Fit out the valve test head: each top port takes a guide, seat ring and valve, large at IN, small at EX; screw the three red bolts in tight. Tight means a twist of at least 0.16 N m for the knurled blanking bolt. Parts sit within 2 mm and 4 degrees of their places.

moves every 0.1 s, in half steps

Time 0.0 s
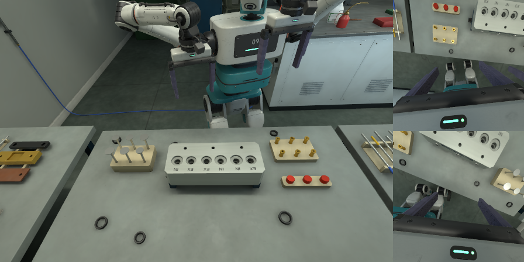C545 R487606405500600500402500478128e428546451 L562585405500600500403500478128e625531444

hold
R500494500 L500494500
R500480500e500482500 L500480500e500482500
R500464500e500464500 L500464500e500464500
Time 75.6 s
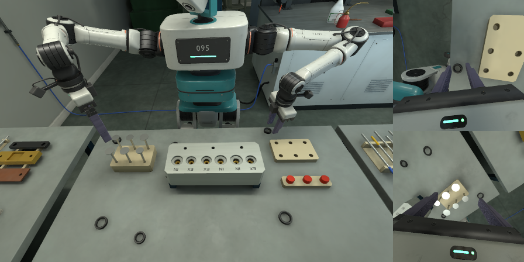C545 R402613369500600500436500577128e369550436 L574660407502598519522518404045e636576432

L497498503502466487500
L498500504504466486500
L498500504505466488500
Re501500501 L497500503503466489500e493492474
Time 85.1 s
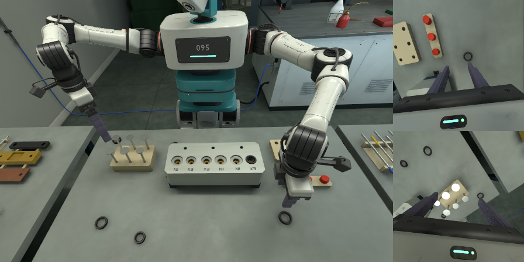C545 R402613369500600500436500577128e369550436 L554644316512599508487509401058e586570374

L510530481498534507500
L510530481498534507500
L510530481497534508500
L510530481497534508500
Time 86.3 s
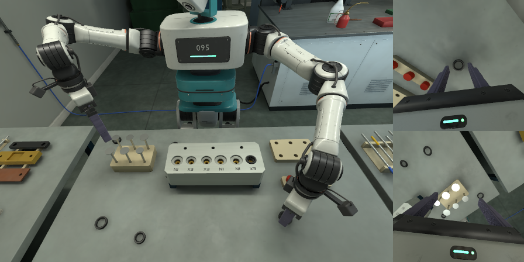C545 R402613369500600500436500577128e369550436 L558660308500600500430500428058e588579375

hold
L500512500
L500524500
L500530500
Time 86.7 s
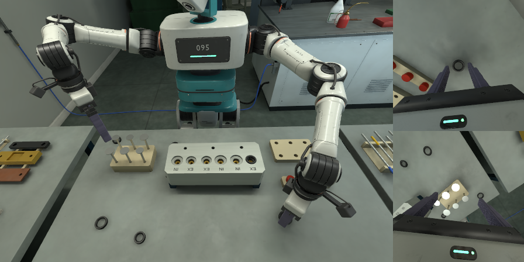C545 R402613369500600500436500577128e369550436 L558663308500600500430500428058e588581375

L500526500
L500516500
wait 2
L500498500500500500460
L500498500500500500460
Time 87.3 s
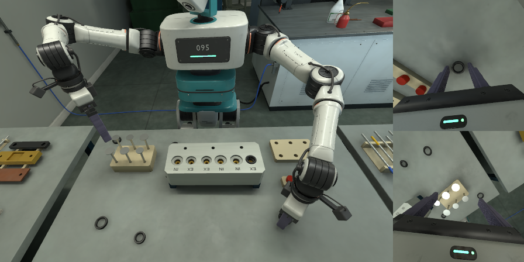C545 R402613369500600500436500577128e369550436 L558666308500600500430500428058e587582375

L500500500500500500460
hold
L500500500500500500460
L500500500500500500490
L500498500500500500490
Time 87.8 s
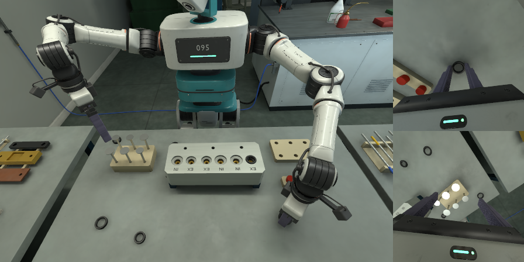C545 R402613369500600500436500577128e369550436 L558666308500600500430500428040e587582375

L500482503500500500490
L494462508
L479444521e521462505
L467432535
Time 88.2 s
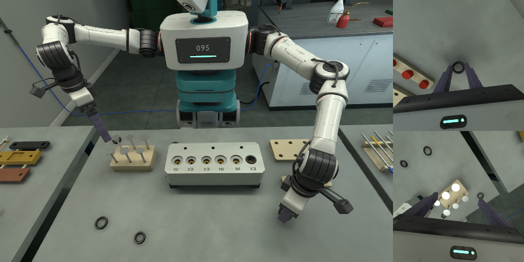C545 R402614369500600500436500577128e369550436 L556659310500600499430500428040e590578376

L462424545
L459420544
L459422544
L458424546
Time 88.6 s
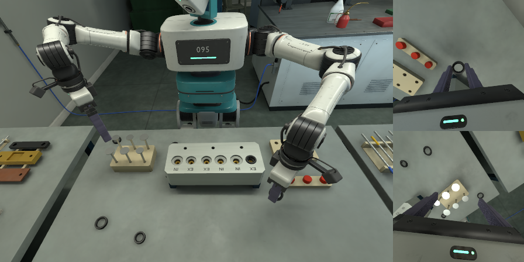C545 R402613369500600500436500577128e369551436 L547642319500600499430500428040e594569378

L452440554
L445460562
L439478567
L436488570
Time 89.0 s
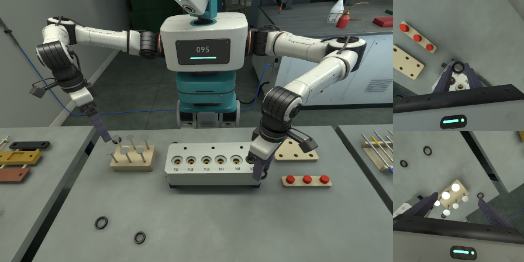C545 R402613369500600500436500577128e369551436 L536632332500600499430500428040e594564379

L435494571
L438498566
L455508548
L474518528
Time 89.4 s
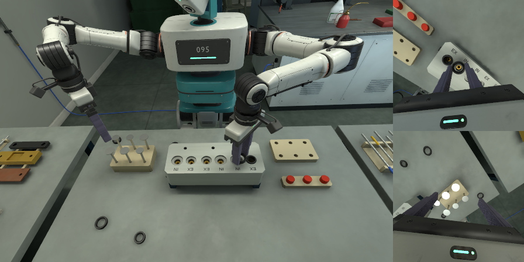C545 R402613369500600500436500577128e369551436 L523632346501600499430500428040e591562378

L489516512
hold
hold
hold
L500506500
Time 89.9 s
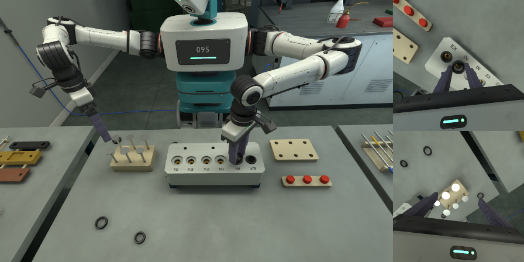C545 R402613369500600500436500577128e369551436 L522634347500600500430500428040e591563377

L499512499
L500514500
L501512499
L501508499
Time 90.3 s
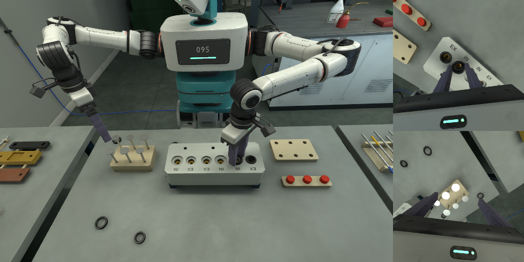C545 R402613369500600500436500577128e369551436 L522637347500600500430500428040e590565377

hold
hold
R494510514500500500460 L500500500500500500515
R487524530500500500460 L500496500
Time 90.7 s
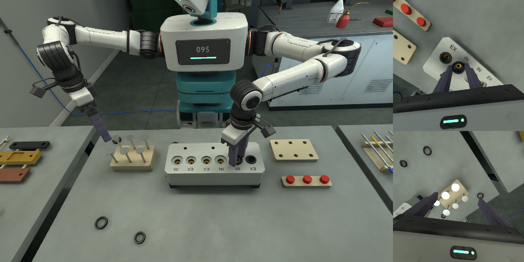C545 R402614370500600500436500577128e369552437 L522637347500600500430500428040e591565377

R477538550500500500460e473554545 L506482500
R471548566500500500460 L517466501
R467554575500500500466 L548464503
R469556573 L579470505
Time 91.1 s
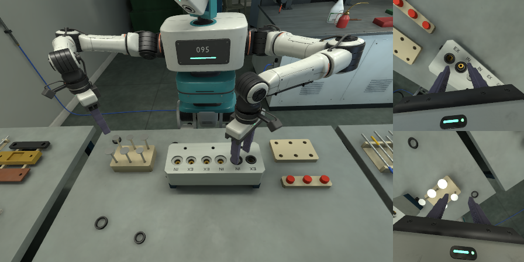C545 R396624383501600499436501577058e363566451 L527632347500600500430500428055e595563379

R471560569 L598472504
R472568565 L599472503
R476576557e505554565 L598474504
R477582547 L599474506
